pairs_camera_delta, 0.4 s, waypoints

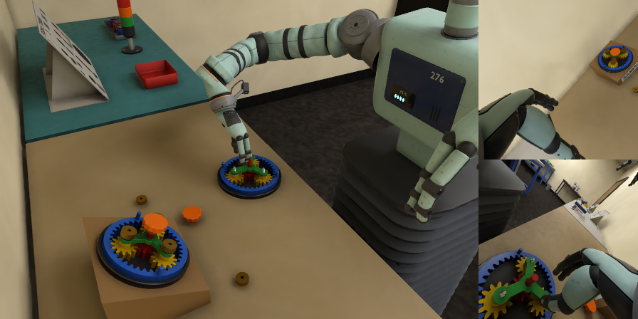R 2 -12 919, 7 81 58, 38 52 -77, 35, tips 13 15 104, 18 63 105, 3 63 105. L 213 32 370, 0 80 60, 90 -26 35, 81, tips 13 10 103, 18 -89 104, 3 -90 105. Base. Camera 620, 0 -80 -60

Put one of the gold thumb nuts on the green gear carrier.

R: position x=-117 y=+24 z=-33 rotation rx=+0.9 ry=+21.2 rz=+17.7 grip=+8 thumb thumb_x=+0 thumb_y=-4 thumb_z=+0 index index_x=+0 index_y=+4 index_z=+0 middle middle_x=+0 middle_y=+4 middle_z=+0 | L: position x=+0 y=+0 z=+0 rotation rx=+0.1 ry=+0.0 rz=+0.0 | base forward=+0 left=+0 turn_left=+0.0
